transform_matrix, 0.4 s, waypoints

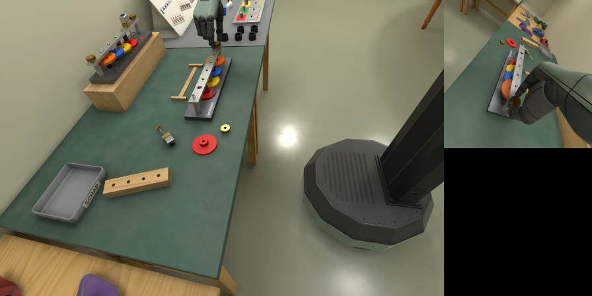R 690 -107 919, -1 0 -100, 22 97 0, 16, tips 20 32 149, 20 81 150, 8 53 85, -13 50 76. Base. Camera 450 665 1310, 24 -58 -78, -97 -20 -15
matrix: -0.974 0.225 -0.008 0.690 0.225 0.974 -0.002 -0.107 0.007 -0.004 -1.000 0.919; gripper: 0.016; thumb: 0.020 0.032 0.149; index: 0.020 0.081 0.150; middle: 0.008 0.053 0.085; ring: -0.013 0.050 0.076
base: 0.000 0.000 0.000

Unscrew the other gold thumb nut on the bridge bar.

matrix: -0.685 0.728 -0.005 0.689 0.728 0.685 0.000 -0.106 0.004 -0.004 -1.000 0.918; gripper: 0.015; middle: 0.008 0.053 0.089; ring: -0.013 0.048 0.079
